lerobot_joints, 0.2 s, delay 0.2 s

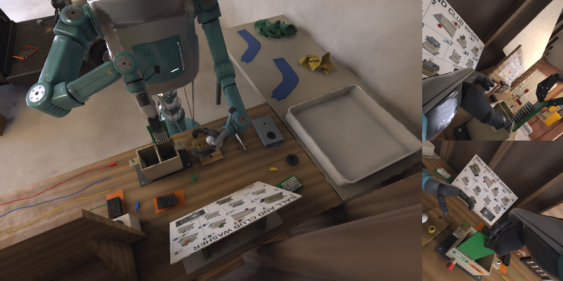R joints 74 36 -69 130 43 -104 79, 430 -114 269, 1 0 -100, 100 0 1, 0, tips 15 38 124, 22 52 125, 4 53 124. L joints 34 7 -17 58 106 -68 -5, 506 6 185, -42 -91 0, -91 42 0, 80, tips 15 0 125, 21 -94 126, 4 -94 125. Torso joints 369. Base. Camera 902 -96 863, -47 20 -86, 40 92 0
{"right_j1.pos": 73.6, "right_j2.pos": 35.8, "right_j3.pos": -68.7, "right_j4.pos": 130.2, "right_j5.pos": 43.4, "right_j6.pos": -103.7, "right_j7.pos": 79.2, "right_grip.pos": 0, "right_thumb_x.pos": 15.3, "right_thumb_y.pos": 37.6, "right_thumb_z.pos": 123.6, "right_index_x.pos": 21.6, "right_index_y.pos": 51.8, "right_index_z.pos": 125.2, "right_middle_x.pos": 3.8, "right_middle_y.pos": 53.2, "right_middle_z.pos": 124.5, "left_j1.pos": 34.4, "left_j2.pos": 7.0, "left_j3.pos": -16.8, "left_j4.pos": 57.8, "left_j5.pos": 106.4, "left_j6.pos": -67.7, "left_j7.pos": -5.4, "left_grip.pos": 83, "left_thumb_x.pos": 15.3, "left_thumb_y.pos": 0.4, "left_thumb_z.pos": 124.7, "left_index_x.pos": 21.5, "left_index_y.pos": -94.2, "left_index_z.pos": 125.7, "left_middle_x.pos": 4.4, "left_middle_y.pos": -94.4, "left_middle_z.pos": 125.0, "t1.pos": 368.9, "forward.pos": 0.0, "left.pos": 0.0, "turn_left.pos": 0.0}

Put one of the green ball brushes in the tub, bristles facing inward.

{"right_j1.pos": 72.2, "right_j2.pos": 35.8, "right_j3.pos": -70.3, "right_j4.pos": 131.3, "right_j5.pos": 38.9, "right_j6.pos": -103.7, "right_j7.pos": 81.8, "right_grip.pos": 0, "right_thumb_x.pos": 19.5, "right_thumb_y.pos": 68.0, "right_thumb_z.pos": 108.3, "right_index_x.pos": 18.5, "right_index_y.pos": 28.5, "right_index_z.pos": 112.8, "right_middle_x.pos": 4.7, "right_middle_y.pos": 43.1, "right_middle_z.pos": 119.2, "left_j1.pos": 34.3, "left_j2.pos": 7.0, "left_j3.pos": -16.8, "left_j4.pos": 57.8, "left_j5.pos": 106.4, "left_j6.pos": -67.7, "left_j7.pos": -5.4, "left_grip.pos": 83, "left_thumb_x.pos": 15.2, "left_thumb_y.pos": 0.4, "left_thumb_z.pos": 124.7, "left_index_x.pos": 21.4, "left_index_y.pos": -94.4, "left_index_z.pos": 125.7, "left_middle_x.pos": 4.5, "left_middle_y.pos": -94.1, "left_middle_z.pos": 125.8, "t1.pos": 368.9, "forward.pos": -0.1, "left.pos": 0.1, "turn_left.pos": 0.0}
